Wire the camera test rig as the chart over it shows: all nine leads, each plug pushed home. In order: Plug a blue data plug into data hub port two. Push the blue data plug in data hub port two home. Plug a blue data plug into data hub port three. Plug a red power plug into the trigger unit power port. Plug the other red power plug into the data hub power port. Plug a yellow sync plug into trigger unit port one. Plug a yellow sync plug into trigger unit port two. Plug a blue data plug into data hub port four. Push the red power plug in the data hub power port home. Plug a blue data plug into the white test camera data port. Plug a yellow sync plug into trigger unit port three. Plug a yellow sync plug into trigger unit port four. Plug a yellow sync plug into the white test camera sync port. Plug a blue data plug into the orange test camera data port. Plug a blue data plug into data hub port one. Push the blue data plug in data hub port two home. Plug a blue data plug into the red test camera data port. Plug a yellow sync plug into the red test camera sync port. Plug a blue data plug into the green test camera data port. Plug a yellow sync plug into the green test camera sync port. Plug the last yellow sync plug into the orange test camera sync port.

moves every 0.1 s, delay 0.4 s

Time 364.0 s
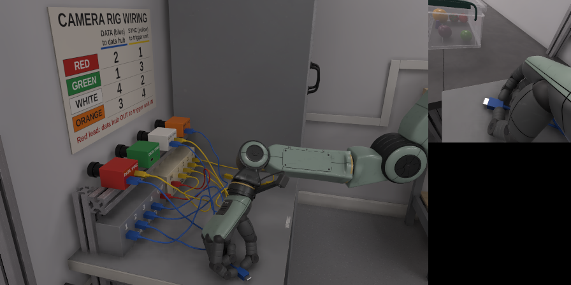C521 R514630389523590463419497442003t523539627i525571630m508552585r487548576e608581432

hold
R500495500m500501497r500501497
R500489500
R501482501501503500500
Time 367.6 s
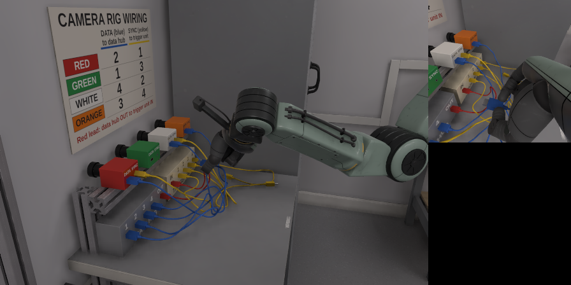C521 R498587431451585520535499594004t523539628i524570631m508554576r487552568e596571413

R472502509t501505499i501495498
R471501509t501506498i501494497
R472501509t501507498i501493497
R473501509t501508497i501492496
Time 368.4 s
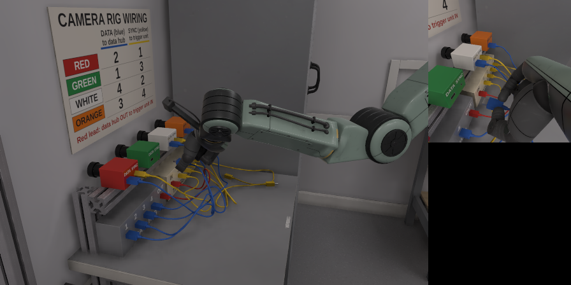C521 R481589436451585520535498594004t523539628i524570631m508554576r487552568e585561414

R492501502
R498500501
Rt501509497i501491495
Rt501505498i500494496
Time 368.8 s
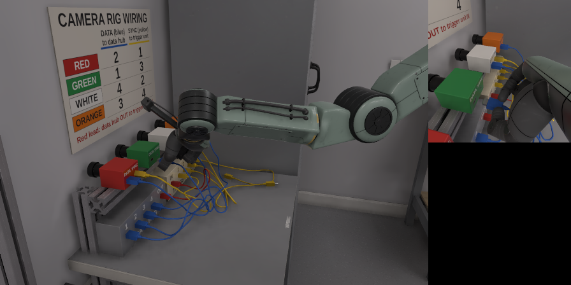C521 R472590440452585520535498593004t523539628i525570631m508554576r487552568e577550415

Rt500504498i499495497
hold
R499500500
R497499501t501505498
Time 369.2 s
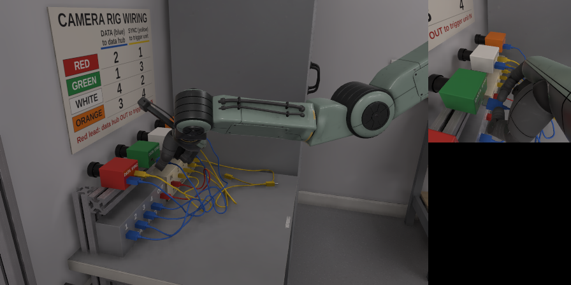C521 R470590440451585520535498594003t523540629i526570631m508554576r487552568e575547415

R496499501499500500500
R495499501
R495499502
R496499501
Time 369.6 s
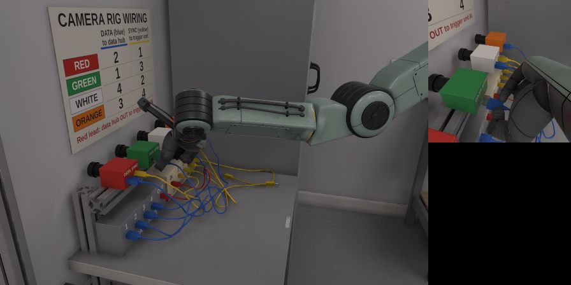C521 R470590440451585520535498594004t523539629i524570631m508554576r487552568e575547415

R497499500
Rt501507498i501493497
Ri501492496
Rt501509497
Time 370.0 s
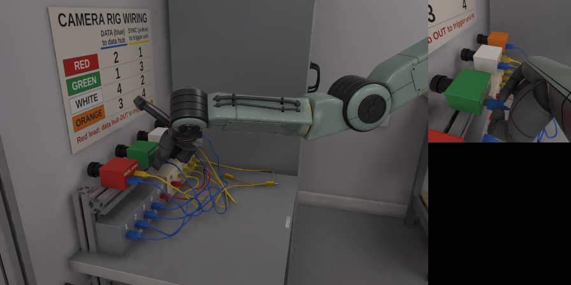C521 R468590440452585519535499594004t523539628i524570631m508554576r487552568e573544416

Rt502510496i502490495
R499499501502498500500t502511496
R500498501503497499500
R499498501502498499500
R498499501
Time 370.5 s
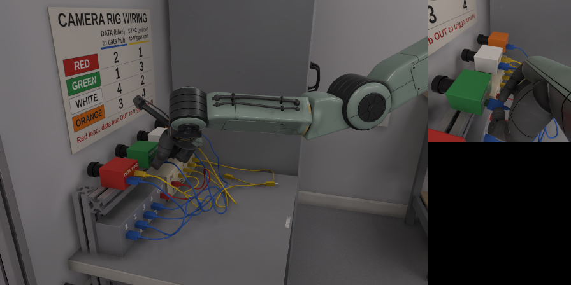C521 R468589440451585519535499594004t523539628i524570631m508554576r487552568e573543415

R497500501502499500500
R496500501
R496499500501500500500
hold
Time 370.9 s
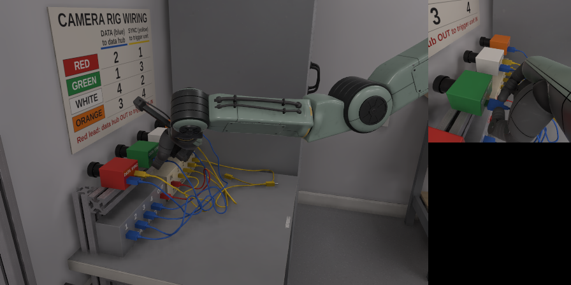C521 R468589441452585520533496594004t523540628i524570631m508554576r487552568e573545415

hold
hold
R497500501500500502500t503513495i503487493
R496500501500500505500t503520490i504480488m500499501r500499501
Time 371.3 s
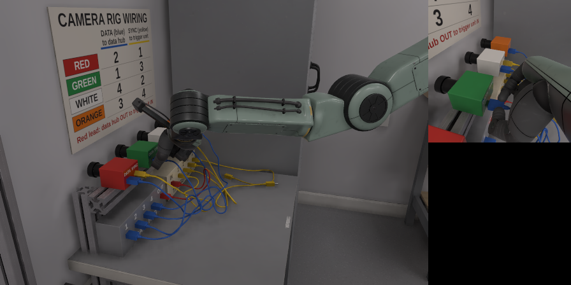C521 R467588441452585522532494595004t523540628i524570631m508554576r487552568e573543415

R494500500t504524487i505476484
R492500500499500502500t504524487
R490500500m500500499r499501499
R489500501498499501500m500501499
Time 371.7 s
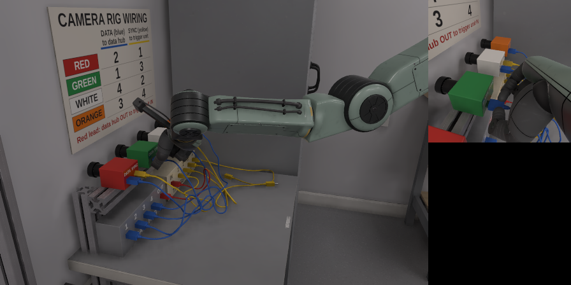C521 R467588441450584522532495594003t523540628i525571631m508554576r487552568e573544415

R490500501497499501500
R491499500497499501500
R491499500
hold
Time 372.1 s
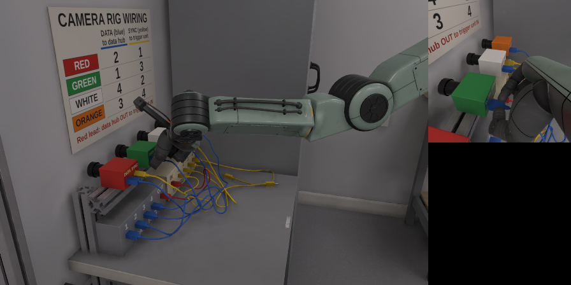C521 R465588441448582521533497594003t522540628i524571631m508553576r486552568e573544415

R491499500
hold
R492499500t504518490i504480488
R496500500t501506497i501493497
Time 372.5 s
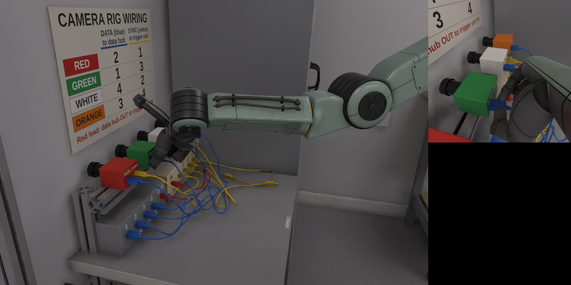C521 R465589441447583519533500594003t520541628i524571631m508554576r486552567e572543416

R501500500t500499500i499500500
R502500500i499501500
R503500501t500499500
Rt500499500i500501500
R502499500t500497500i500503500
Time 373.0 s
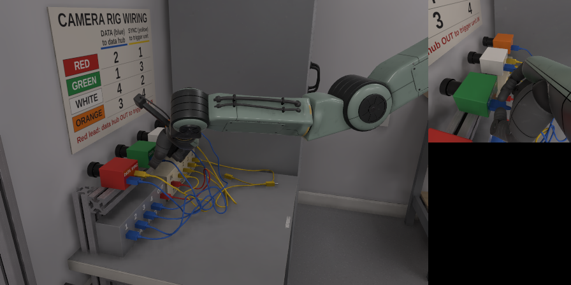C521 R465588441446582518533500595003t520540628i524571632m508554576r486552567e573544416

R503495500t501494501i499506499m500499504r500498503
R505491499t502494501m500498508r501497507
R510487497t502498500m500498509r501497508
R517487497500500499500t501502500m500499508r501498508
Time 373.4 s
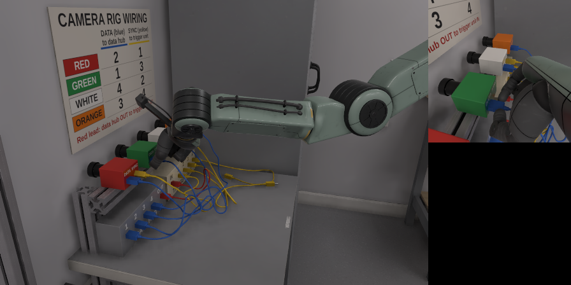C521 R466588441447583518532500595006t520538628i524573632m508554576r486552567e574546416

R527492499500500498500m500500506r500499506
R534498501501499496500t501502500i500499500r500500504
R540504506501498493500
R544508512502497491500m500500501
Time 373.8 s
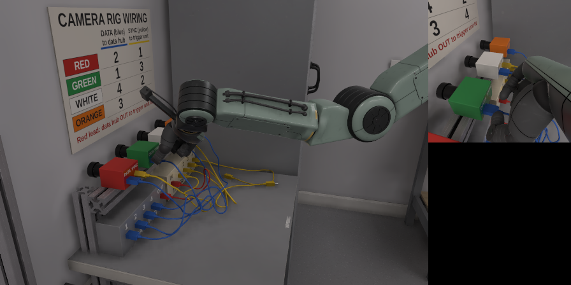C521 R469584440447583518532500595013t521533629i523578631m508552584r487549574e576550416

R541513521502496489500
R534517529502496486500
R530518535502495484500
R528519538502494483500
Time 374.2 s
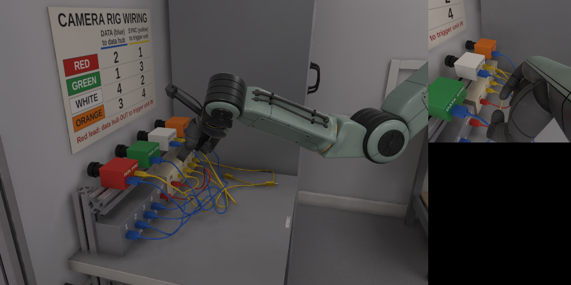C521 R485584442453586517529497596011t522535629i523578631m508552589r487548579e586562417

R531519536501494483500
R536518532500495484500
R540517529500495485500
R541517529500494485500
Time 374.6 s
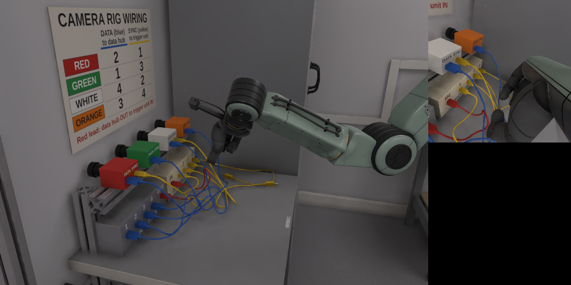C521 R501591455470594516520489597010t522535629i523577631m508552589r487548579e595572423

R541518529500494485500
R540518529500495485500
R538519527499495485500
R535519524498495485500
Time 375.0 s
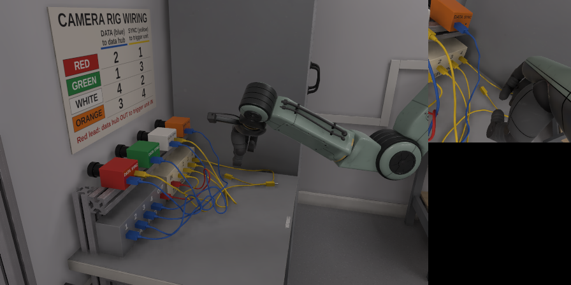C521 R519599469492599515507486599010t522535629i523577631m508552589r487548579e604579431

R526521518497496484500
R514524510497498483500
R505518505498499488500
R501507501
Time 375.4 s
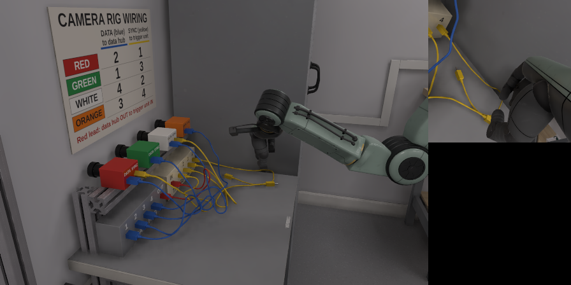C521 R537608481514598513495488599010t522535629i523577631m508552589r487548579e614585436

hold
hold
R500511501500503501500i500499500
R499523502499504502500
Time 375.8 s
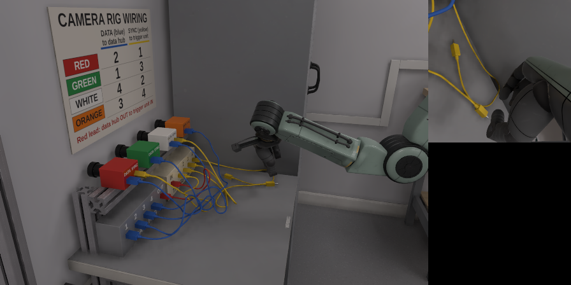C521 R543616485533594510490493599010t522535629i523577631m508552589r487548579e615585438

R499525504t500504498i501495498m500500499r500500499
R499521504500501501500t500501500i500498500m500501501r500500501
R500516502t500502499i500497499m500501500r499500500
R500513501t500507497i501493497m500500498r500500498
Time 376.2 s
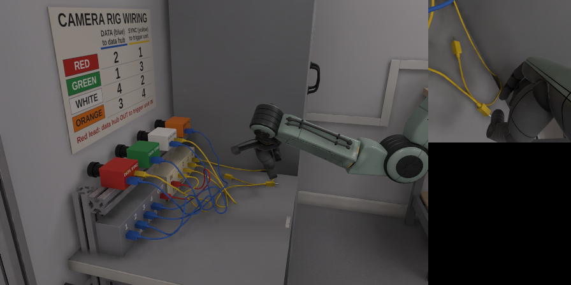C521 R544619485532594509493493600010t522535629i523577631m508552589r487548579e615585439

Rt500499500i500501500m500500501r500499500
R500502500t500499501m500500501r500500501
hold
hold
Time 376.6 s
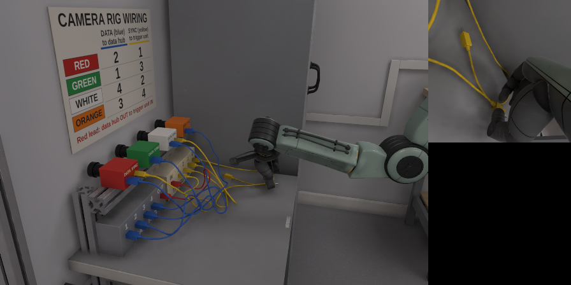C521 R544628487531595508495494600007t522537628i524574630m508553589r486548580e616585439

Rt500501500i500499500
Rt500505500i501495500
hold
Ri501495500
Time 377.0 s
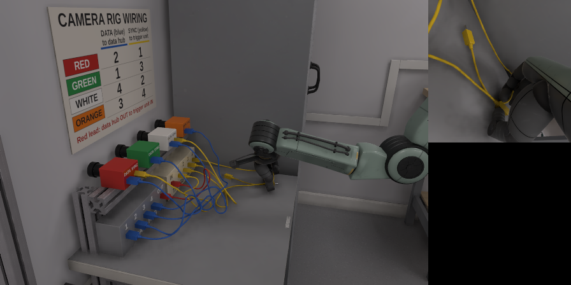C521 R543630487531595508494494600007t522538628i524575630m508553590r486548580e616585439

Rt500502500i500495500
Rt500497500i500498500
Rt500502498i500496498m500500499r500500499
Rt501507497i502492496m500499496r500500496
Rt501511495i502490494
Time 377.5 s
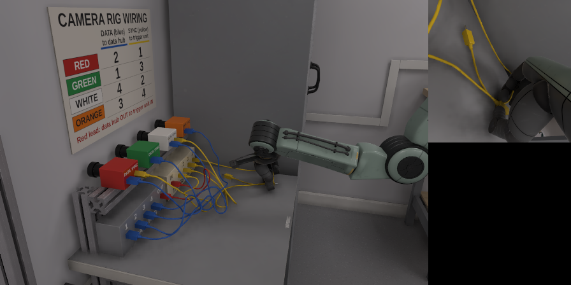C521 R543629487531595508494493600001t522542629i525571631m508553590r486548580e616586439

Ri502491495m500500496r500500496
Rt501510496i501491495m500500496r500500497
Rm500500496r500500497
Rm500500496r500501497
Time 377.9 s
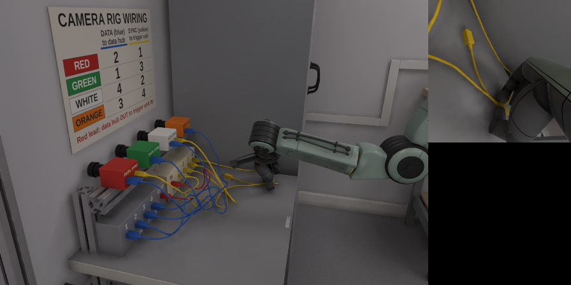C521 R543629487531595508494494600000t522541628i525569630m508552588r486548579e616586439

Ri502490495m500500496r500501497
R500499500
R500494500m500500496r500501497
R500488500
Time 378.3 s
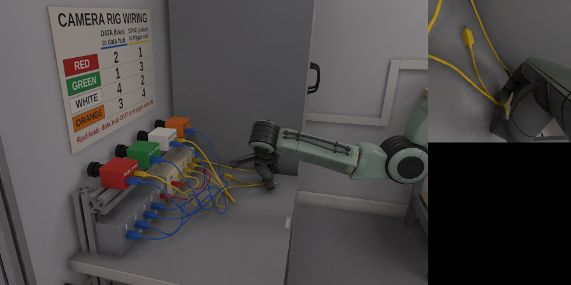C521 R543630487531595508494494600000t522542628i524568630m508552583r486549574e616586439

R500480499499497501500t502511496m500501498r500501497
R500474498497493502500
R501470495495487503500m500502499r500501498
R500468492493480504500
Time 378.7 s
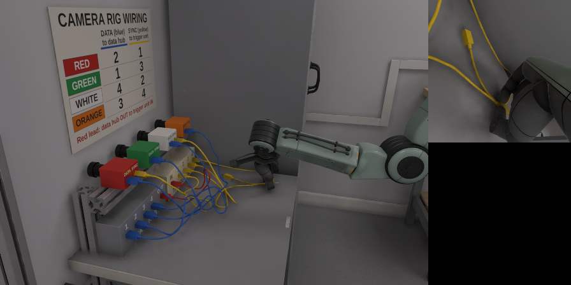C521 R543628487531595508494494600000t522542628i525568631m508552579r486550571e616585439

R497470488491476506500
R494474485491474507500
R492477484491473508500
R491481484492475507500
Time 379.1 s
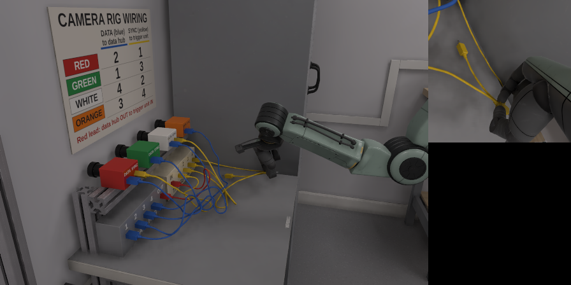C521 R543618485527596507483498599000t522543629i525569631m508553577r486551568e619587439

R494488491495485505500
R498497497498495502500
hold
hold
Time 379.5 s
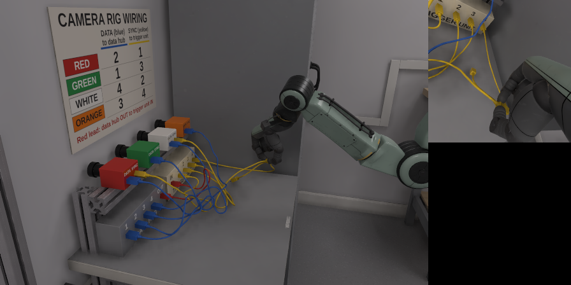C521 R540605479514599502446506584000t522543629i525569631m508554576r486551567e625589440

hold
hold
R502513504504501498500
R504527507509503496500
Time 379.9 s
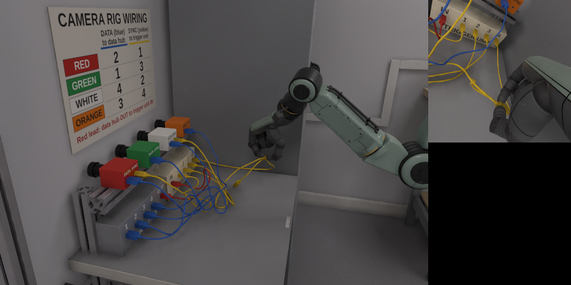C521 R539603476510599500434507575000t522543629i525569631m508554576r486551567e627590440

R505532508511503495500
R505532508512503496500
R505530507511502496500
R504527506510502497500
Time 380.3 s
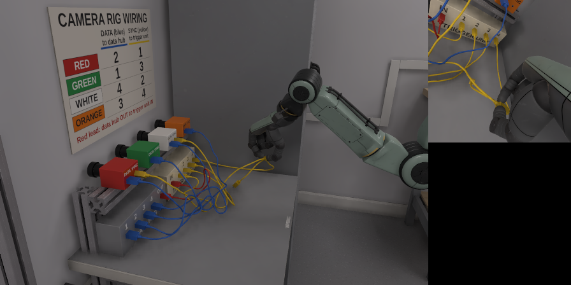C521 R539605477511599502435506576000t522543629i525569631m508554576r486551567e628590440

R503523504507502498500
R501518502504501499500
R500514501
R501511500
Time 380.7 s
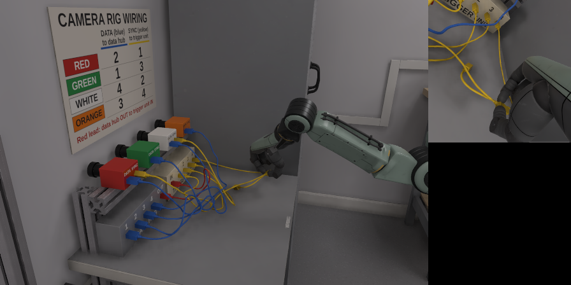C521 R542619481519597518439497579000t522543629i525569631m508554576r486551567e633592437

R501506500
hold
hold
Rt502510495
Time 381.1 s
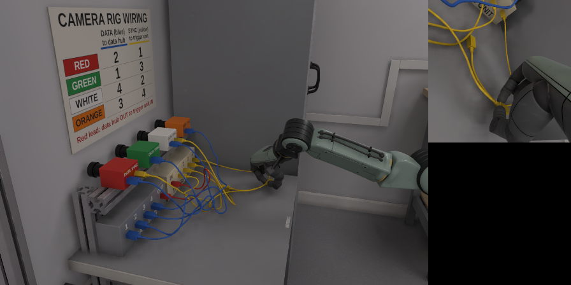C521 R542627483522595524440493580000t522543629i525569631m508554576r486551567e635592436

Rt501506496i501494496m500499503r500499503
Rt501498500i500503499m500498509r500499506
Rt501492502i499509500m500500509r501496509
Rt501491502i499510500m500498509r500497508
Rt500493500m500500506r500499506
Rt500498499r500501504
